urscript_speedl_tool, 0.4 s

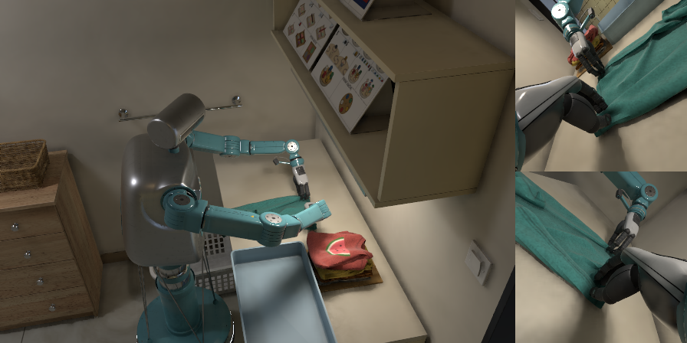R 173 1357 1451, -1 99 14, -7 -14 99, 17, tips 15 33 124, 21 64 125, 4 64 125. L 154 1356 1624, 5 99 -13, -37 14 92, 10, tips 16 -36 122, 21 -60 124, 5 -64 124. Base. Camera 1378, -2 60 80, 100 3 0

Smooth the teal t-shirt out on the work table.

speedl(in_tool([0.001, 0.003, 0.001, 0.00, 0.00, 0.00]), a=5) # right
rq_move(233) # right
set_thumb([0.001, 0.013, -0.003]) # right
set_index([-0.001, -0.015, -0.003]) # right
set_middle([0.000, -0.005, 0.000]) # right
speedl(in_tool([0.000, -0.004, 0.001, 0.00, 0.00, 0.00]), a=5) # left
rq_move(255) # left
set_thumb([0.000, -0.004, -0.002]) # left
set_index([0.000, 0.003, -0.001]) # left
set_middle([0.000, 0.005, -0.002]) # left
set_base([0.000, 0.000, 0.000])
